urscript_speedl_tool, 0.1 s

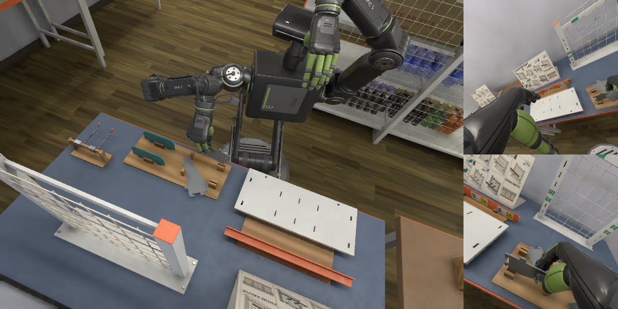R -6 718 500, 20 98 -7, -35 0 -93, 0, tips 16 39 124, 24 52 125, 6 52 125, -10 43 56, -22 42 51. L 245 398 557, 0 100 0, 5 0 100, 96, tips 15 12 123, 21 -106 124, 4 -106 125, -13 -107 122, -28 -104 102. Base. Camera 1632, 9 83 56, 99 -11 0

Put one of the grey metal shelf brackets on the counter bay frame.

speedl(in_tool([0.006, 0.001, -0.003, 0.00, 0.00, 0.00]), a=5) # right
rq_move(255) # right
set_thumb([0.000, 0.000, 0.000]) # right
set_index([0.000, 0.000, 0.000]) # right
set_middle([0.000, 0.000, 0.000]) # right
set_ring([0.000, 0.000, 0.000]) # right
set_little([0.000, 0.000, 0.000]) # right
speedl(in_tool([0.000, 0.000, 0.000, 0.00, 0.00, 0.00]), a=5) # left
rq_move(0) # left
set_thumb([0.000, 0.000, 0.000]) # left
set_index([0.000, 0.000, 0.000]) # left
set_middle([0.000, 0.000, 0.000]) # left
set_ring([0.000, 0.000, 0.000]) # left
set_little([0.000, 0.000, 0.000]) # left
set_base([0.000, 0.000, 0.00])
